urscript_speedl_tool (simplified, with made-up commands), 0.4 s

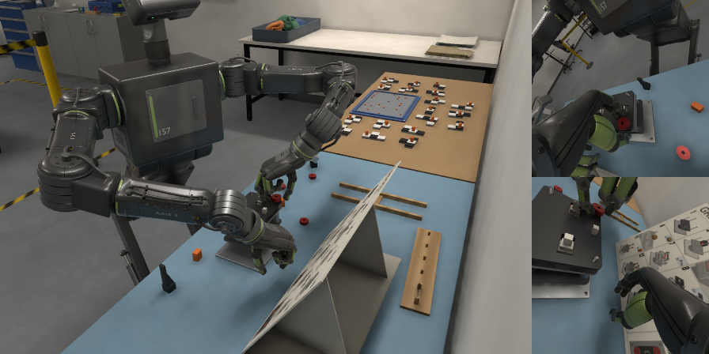R 3 615 677, 0 100 0, 85 0 52, 31, tips 15 24 125, 24 70 125, 6 69 125, -10 40 66, -21 39 59. L 19 540 849, 0 100 -1, 100 0 -3, 29, tips 15 -25 124, 24 -69 126, 7 -69 125, -10 -41 64, -21 -39 58. Base. Camera 673, -1 50 87, 100 2 0

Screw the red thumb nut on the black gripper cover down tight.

right: speedl(in_tool([0.000, 0.000, 0.000, 0.00, 0.00, 0.00]), a=5)
right: rq_move(173)
right: set_thumb([0.000, 0.000, 0.000])
right: set_index([0.000, 0.000, 0.000])
right: set_middle([0.000, 0.000, 0.000])
right: set_ring([0.000, 0.000, 0.000])
right: set_little([0.000, 0.000, 0.000])
left: speedl(in_tool([0.002, -0.001, -0.011, -0.01, 0.01, -1.37]), a=5)
left: rq_move(178)
left: set_thumb([0.000, 0.000, 0.000])
left: set_index([0.000, 0.000, 0.000])
left: set_middle([0.000, 0.000, 0.000])
left: set_ring([0.000, 0.001, 0.002])
left: set_little([-0.001, 0.000, 0.002])
set_base([0.000, 0.000, 0.000])
